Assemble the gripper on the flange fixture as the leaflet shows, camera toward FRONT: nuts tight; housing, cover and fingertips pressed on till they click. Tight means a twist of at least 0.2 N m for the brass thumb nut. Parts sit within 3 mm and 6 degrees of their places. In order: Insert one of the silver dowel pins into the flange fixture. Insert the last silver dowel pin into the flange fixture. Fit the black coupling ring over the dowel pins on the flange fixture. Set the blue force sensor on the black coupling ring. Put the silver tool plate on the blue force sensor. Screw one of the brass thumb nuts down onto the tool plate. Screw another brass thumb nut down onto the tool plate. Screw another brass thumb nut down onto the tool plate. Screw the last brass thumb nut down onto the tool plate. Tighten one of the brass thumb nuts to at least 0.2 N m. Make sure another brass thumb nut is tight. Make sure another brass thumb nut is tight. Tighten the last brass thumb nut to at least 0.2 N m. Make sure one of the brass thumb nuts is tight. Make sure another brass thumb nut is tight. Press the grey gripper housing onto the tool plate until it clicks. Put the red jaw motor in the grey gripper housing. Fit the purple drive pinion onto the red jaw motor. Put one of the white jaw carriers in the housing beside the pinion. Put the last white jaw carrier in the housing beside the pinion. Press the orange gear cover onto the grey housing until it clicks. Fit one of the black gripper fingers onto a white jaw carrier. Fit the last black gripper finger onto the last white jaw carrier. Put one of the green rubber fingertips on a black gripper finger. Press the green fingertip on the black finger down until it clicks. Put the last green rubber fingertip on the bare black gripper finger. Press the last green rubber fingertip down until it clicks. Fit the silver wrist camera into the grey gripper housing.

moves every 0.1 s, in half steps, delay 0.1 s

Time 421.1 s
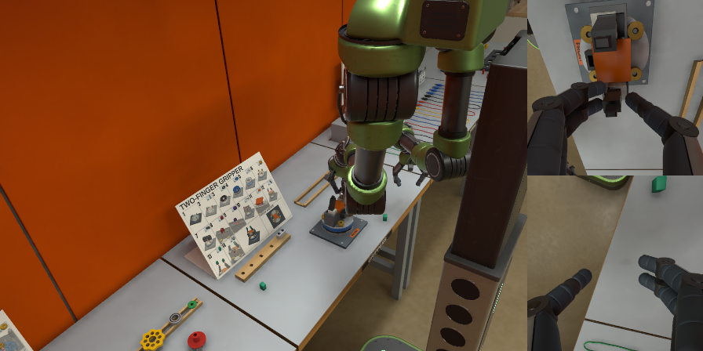C533 R615735576499600500403499523054t500464646i512535647m488535647e614662497 L547727556506600502433503574024t500521646i512481646m488480647e547656457

L500440497
L499430496500498500500
L493430488500484500500
L483436478497466500500
L465452462496436498500
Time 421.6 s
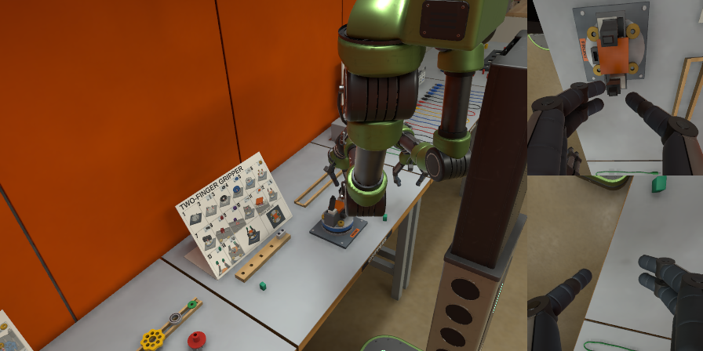C533 R615735576499600500403499523054t500464646i512535647m488535647e614662497 L546716556506600503430502572024t500521646i512480646m488480647e547657455

L448468447493408498500
L437488433492384499500
L429502426492372499500
L425512424493366501500
L423520428494366499500
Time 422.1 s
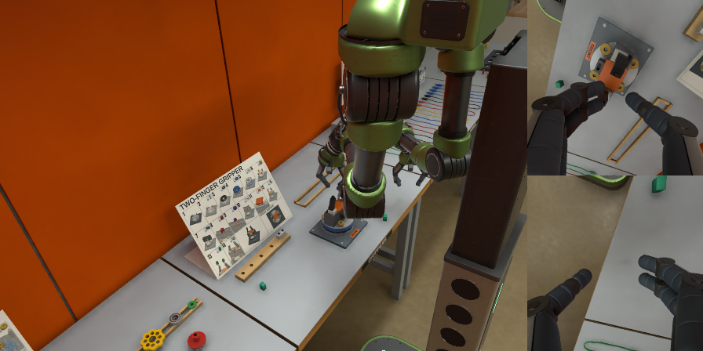C533 R615735576499600500403499523054t500464646i512535647m488535647e614662497 L536711545507600503401506512024t500521646i512480646m488480647e545657455

L416528442502368499500
L409536459510370497500
L402544473519370495500
L400548480525370493500
L400548477525370490500
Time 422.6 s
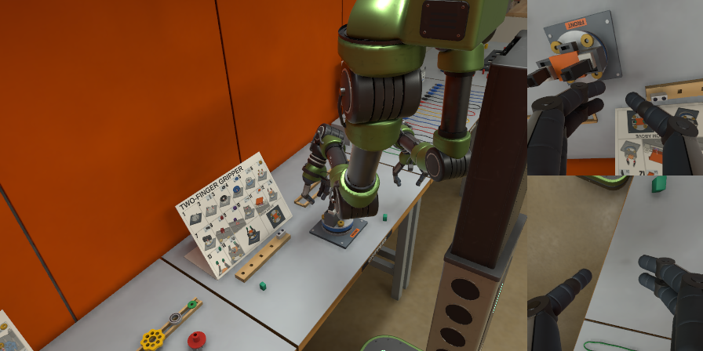C533 R615735576499600500403499523054t500464646i512535647m488535647e614662497 L519718536503599513429512430024t500521646i512480646m488480647e539657455

L404546469524370489500
L408544455519370485500
L413542444515368483500
L420542431508368481500
L426540419504368479500
